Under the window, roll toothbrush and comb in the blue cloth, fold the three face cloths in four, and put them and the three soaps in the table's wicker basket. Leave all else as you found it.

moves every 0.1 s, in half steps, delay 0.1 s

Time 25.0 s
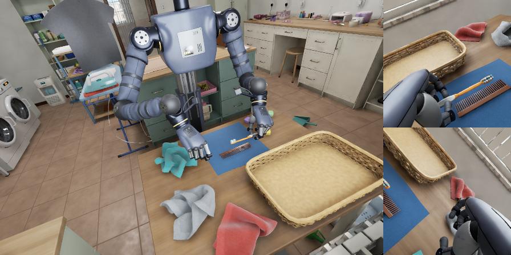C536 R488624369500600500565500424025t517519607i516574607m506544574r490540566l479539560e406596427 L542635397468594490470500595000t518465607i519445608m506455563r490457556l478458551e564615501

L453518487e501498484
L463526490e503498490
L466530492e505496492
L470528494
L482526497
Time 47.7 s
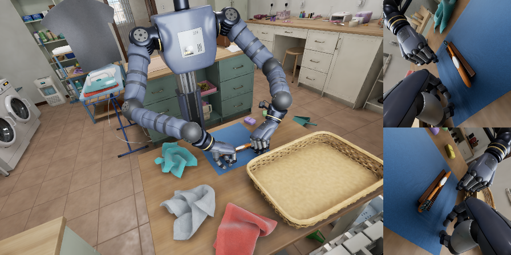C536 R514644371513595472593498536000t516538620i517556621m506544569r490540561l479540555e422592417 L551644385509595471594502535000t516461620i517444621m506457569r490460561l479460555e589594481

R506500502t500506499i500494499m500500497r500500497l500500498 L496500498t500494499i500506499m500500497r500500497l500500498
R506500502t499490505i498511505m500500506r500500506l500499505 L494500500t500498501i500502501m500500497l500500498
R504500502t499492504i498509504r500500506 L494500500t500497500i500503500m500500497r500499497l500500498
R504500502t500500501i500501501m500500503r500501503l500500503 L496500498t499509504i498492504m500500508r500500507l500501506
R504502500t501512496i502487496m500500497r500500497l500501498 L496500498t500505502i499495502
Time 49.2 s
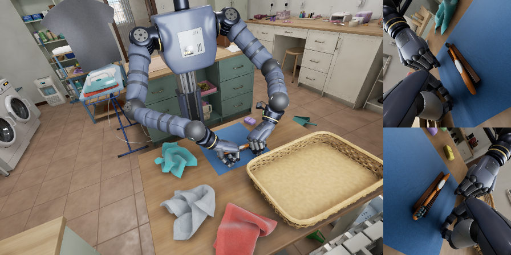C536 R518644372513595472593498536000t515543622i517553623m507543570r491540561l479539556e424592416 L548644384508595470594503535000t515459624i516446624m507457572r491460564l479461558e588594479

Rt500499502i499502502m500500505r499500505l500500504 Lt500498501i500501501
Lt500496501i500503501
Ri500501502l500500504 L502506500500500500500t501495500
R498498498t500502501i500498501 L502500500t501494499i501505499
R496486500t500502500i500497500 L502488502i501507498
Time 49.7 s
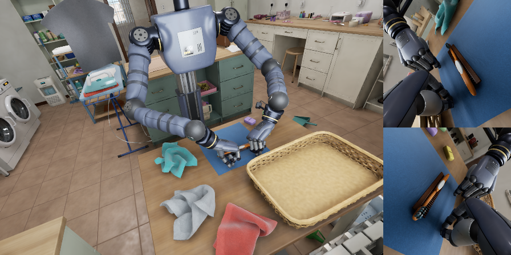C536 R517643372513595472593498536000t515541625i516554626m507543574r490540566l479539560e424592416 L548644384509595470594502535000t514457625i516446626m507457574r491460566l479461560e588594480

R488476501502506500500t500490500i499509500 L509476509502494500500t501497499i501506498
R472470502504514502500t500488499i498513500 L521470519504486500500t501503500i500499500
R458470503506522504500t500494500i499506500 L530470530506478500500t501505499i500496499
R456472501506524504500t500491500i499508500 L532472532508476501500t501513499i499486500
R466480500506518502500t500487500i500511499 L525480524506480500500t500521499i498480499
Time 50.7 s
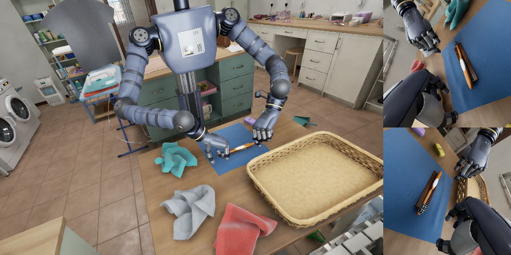C536 R507635373505597475598500519025t514519624i515574625m507543575r490540566l479539560e414590417 L555635391513597477586500551025t515481624i515426625m507457574r491460566l479461560e595592487

Rt500493501i501510502m499501511
Rt500482501i504517502m498513533
Rt501475500i507525500m499544548
Rt501476498i506521498m501558538
Ri505513497m502549516
Rt500493498m501526501
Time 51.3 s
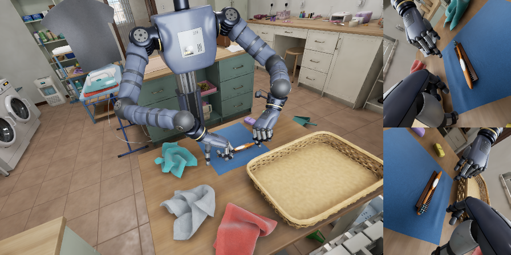C536 R507635373505597475598500519089t515492624i522602625m506591626r490540566l479539560e414590417 L555635391513597477586500551025t515481624i515426625m507457574r491460566l479461560e595592487

hold
hold
Li500499500
Lt500506502i501491502m499499510
Lt500517502i504480502m498492530
Lt500525500i506477500m499465547
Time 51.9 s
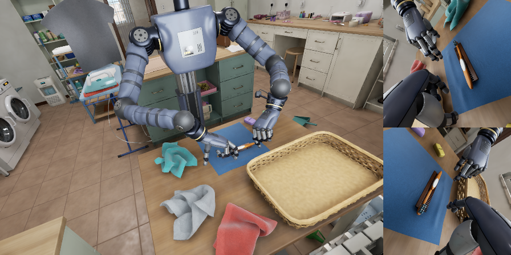C536 R507635373505597475598500519096t515488623i524605624m506606625r490540566l479539560e414590417 L555635391513597477586500551031t514485625i516420627m506457580r491460566l479461560e595592487

Lt501524497i506481498m500445539
Li505487497m502449520
Lm502468503
Lm501486499
hold
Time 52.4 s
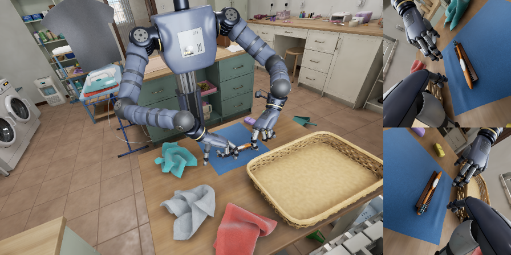C536 R507635373505597475598500519096t515488623i524605624m506606625r490540566l479539560e414590417 L555635391513597477586500551096t515512623i523395624m506397625r491460566l479461560e595592487

R500500500500504500500t500505501i500495501m500495500 L500500500502496500500t500496501i500505501m500504500
R500500502502518500500t500509503i500494502m500497501r500501499 L500500500504484502500t500491503i500503501m500504501r500500499
R500500502504528498500t500505501i500496501m500499500r500501500 L498500502504472504500t500496501i500501500m500502500r499500500
R500500502506532498500t500506500i500494500m500495500 L496500502504468504500t500495500i500505500m500505500
R500498504508532499500t500509500i500490500m500489500 L496498502504468504500t499492499i500512500m500510499
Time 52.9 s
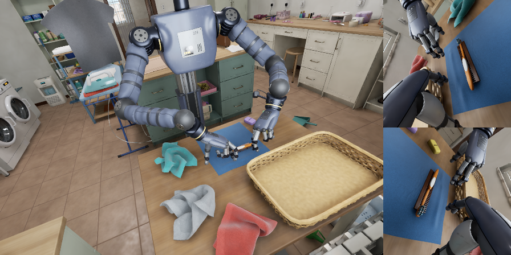C536 R507635373502597477600499505092t515495625i524600626m506604625r490540566l479539560e413591418 L555636391514597482578501563094t515506625i524398625m506397625r490460566l479461560e594593488

R502500504506532500500t500504500m500488500 L498498502504468504500t500490500i500511500m500512500
R502500502506532500500t500507500i500493500m500488500e502508506 L498500502504468504500i500511500m500512500
R502500502506534498500t500504500m500495500 L498500502504468504500t500495499i500505500m500505501
R500500502506534498500t500509500i500492500m500491500 L498500502504466504500t500491499i500509500m500509500
R500500502506532500500t500511500i500491500m500495500 L498500502504466504500t500490500i500505500m500505500
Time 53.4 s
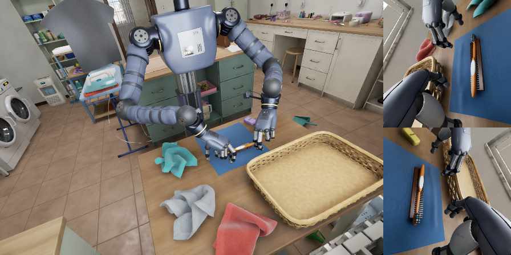C536 R507635374497599483597499474069t515504625i523588626m506588625r490541566l479539560e414594421 L555635392514599490555501583067t515495625i523413625m506412626r490460566l479461560e591597489

R500500502506532500500i500496500m500495500 L498500500504468506500t500496500i500505500m500505500
R500504502506530496500t500503500i500496500m500495500 L500502498502470506500t500496500i500504500m500505500
R500506498504528494500t500503500i500496500m500495500 L502506500500472506500t500498500i500502500m500502500
R500506496502528494500t500501500i500498500m500499500 L500506500500472506500t500501500
R500506498502528496500t500508499i500496499m500497499r500500498l500500499 L500506498500472506500t500499500i500501500m500501500
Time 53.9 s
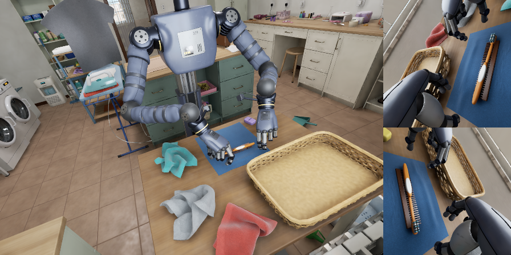C536 R507636374496599490586498448050t515514625i523579626m506579625r490541566l479539560e417599425 L554636392510599495529502596051t515486624i523420625m506420625r490460566l479461560e586601490

R500504498502528496500t500502500i500498500m500498500r500499500l501500500 L502506498498472506500t500493499i500504499m500505499r500499499l500500499
R500506498502528494500t500505499i500496499m500496499r500500499l500500499 L502506498498472506500t500496500i500504500m500504500r501500500l501500500
R500506498502528494500t500499500i500499500m501500500r500500501l500500501 L500508498500472506500t500495500i500503500m500503500
R500508498502528494500t500503500i500499500m500499500 L502506498500472506500t500501500i500500501
R500506498502528494500t500499500 L500506498500472506500t500497500i500501500m500502500
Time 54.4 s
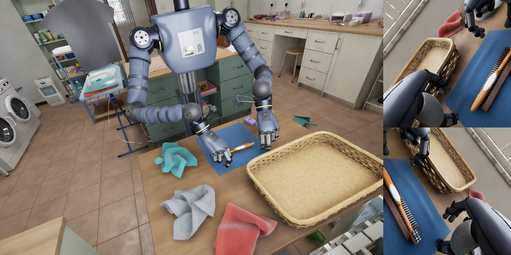C536 R507638373498600493569496428042t515519624i523575625m506577625r490540566l478539559e420603429 L555638391505600496503504600043t515481624i523424625m506424625r491460566l479461560e580606492

R500508500504528494500t500502500i500499500m500499500l501500500 L500506498498472504500t499500500m500501500
R500506498504530496500t499500500 L502508498498470504500t500496500i500503500m500502500
R500508498502526496500t500504500i500499500m500499500 L502510500500474506500t499500500i500501500m500501500
R500512500500514498500t500509499i500496500m500496500r500500497l500500498 L500512500500486504500r499500500
R500514500t500499500i500499500m500498500r500500499l500500499 L500514500t500501500m500499500
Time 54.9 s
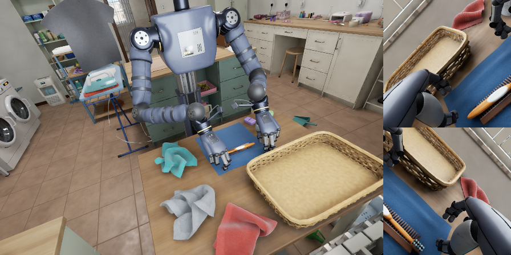C536 R507640373502600496549496413039t515521624i523574625m506576625r490540566l479539560e424607433 L555640391501600496478504597039t515480624i523426625m506426625r491460566l479461560e574609492

Ri500501500r500500501l500500501
R500504500l500500501
Rr500500501
hold
L500502500
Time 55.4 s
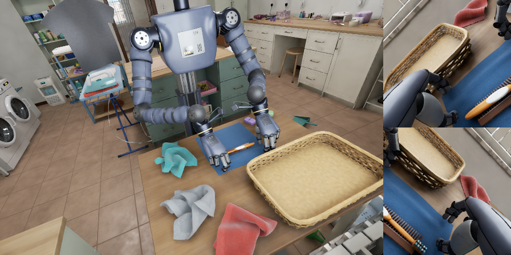C536 R507642373502600496548495413040t515520624i523575625m506574625r490540566l478539560e424607434 L555642391501600496478504597040t515480624i523426625m506425625r490460566l479461560e574609492

R500504500502500500500 L500506500
R500508502 L500508502502500500500
R498510502502500500500 L500510502
R498510502502500502500 L498508502502500500500e504496498
hold
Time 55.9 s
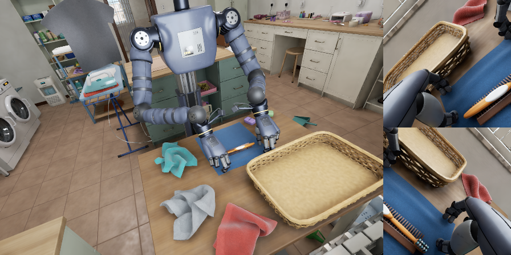C536 R507643373501600497548497413040t515520624i523575625m506574625r490540566l478539560e424607434 L554644391501600497478503597040t515480624i523426625m506425625r490460566l479461560e574609492

Lt500501500
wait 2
R500502502t500500501 L500504502t501500500i500501500
R498502504t500505500i500498500m500498500r500500499 L500502504t501495500i500503500m500503500r500499499l500500499
R498502506t500503500i500497500m500497500r500500499 L500502506t500498500r500499500l499500500
R498502504t500504499i500498500m500498500 L500502506t500497500m500502500l500500499
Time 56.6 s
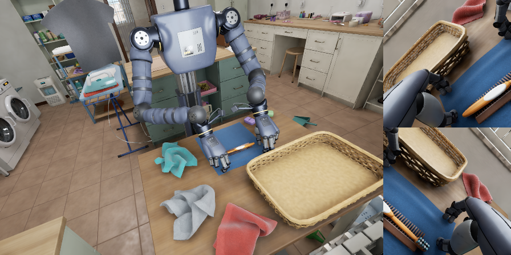C536 R507643374501600498548497413035t515523624i523573625m506572625r490540566l478539559e424607434 L554644392501600498478503597035t515477624i523428625m506427625r490460565l479461559e575609493

R498502504t501510498i500495499m500495499r500500498l501500498 L500502504t501491499i500505499m500505499r500500498l500500498
R498502504t501512498i500494499m500495499r500500497l501500497 L500502504t500497501i500505500m500505500r500501500l501500500
R498500504t500501501i500496501m500496501r500500501l500500501 L500502504r500500501
R498500502t500499502i500498501m500497501l500500502 L500502504t500500501i500500501m500501500r500500501
R498500502i500497501m500497501 L500502506t501492498i500504499m500504499r500499499l500500499
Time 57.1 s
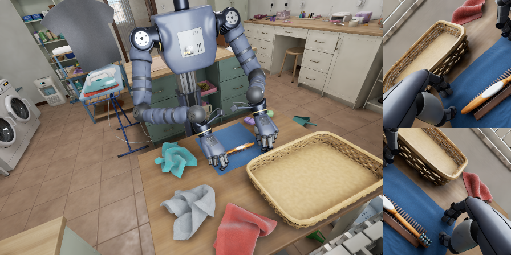C536 R506644375501600498548497413022t515530624i523567626m506567625r490540565l479539559e423607435 L554644393501600497478503597023t515471624i523433625m506433625r490460566l479461559e575609494

R498500504t500503499i500497499m500497499 Lt500498500i500505500m500505500r500500501l500500501
R498502506t501512496i499492498m500493497r500500497l500500498 L500502504m500504501r500500501l500500501
R498502504t502520493i499489497m500490496l501500497 L500500504t500501500i500501500m500499500r500500501l500500501
Rr500500497 Lt501490497i499504498m500504498r500500497l500500498
Rt499490504i501503502m500503503r500500502l500500502 Lt501483494i499508497m500508496l501500497
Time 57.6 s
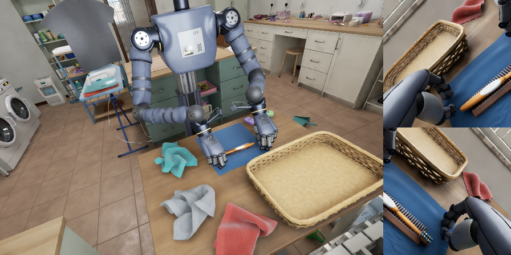C536 R506644376501600498548497413000t517547619i523557623m506556622r490540563l479539557e422608435 L554644394501600498478503597014t516466623i523438625m506436624r490460566l478461559e575609495

Rr500500502l500500502 Lr500500497
Rr500500502 Lt501491497m500504499r500500497l501499497
Rr500500501l500500501 L500500500t500499500i500501500r500500497
Rt499496501i500501500 Lr500500497l501500498
R500496502t499496501 L500494502t500502502i500501501m500499501r500500497l500500498
